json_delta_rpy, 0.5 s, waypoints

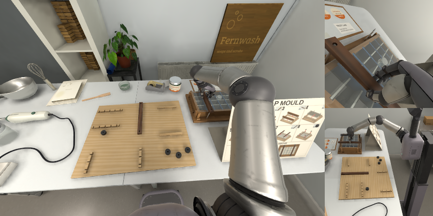R 597 -323 106, 1 0 -100, -6 -100 0, 19, tips 13 22 105, 20 53 106, 5 54 105, -9 36 47. Base. Head -6 49. Camera 129 -10 564, 66 -6 -75, -10 -100 0

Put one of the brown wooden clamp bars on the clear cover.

{"arm": {"position": {"x": -0.5, "y": -1.4, "z": -20.6}, "grip": 0.05, "thumb": {"thumb_x": 2.0, "thumb_y": 19.8, "thumb_z": -6.0}, "index": {"index_x": -2.0, "index_y": -10.5, "index_z": -2.9}, "middle": {"middle_x": -0.3, "middle_y": -8.4, "middle_z": -3.2}, "ring": {"ring_x": 0.0, "ring_y": 0.0, "ring_z": -0.1}}, "base": {"forward": 0.0, "left": 0.3, "turn_left": 0.0}}
